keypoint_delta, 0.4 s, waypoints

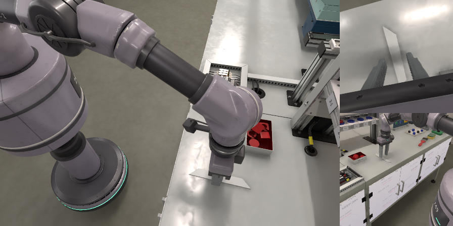R 110 539 215, 5 100 -1, 26 0 97, 46. Camera 576, -3 79 61, 100 3 0

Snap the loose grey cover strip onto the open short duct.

R499523499501501501500501501
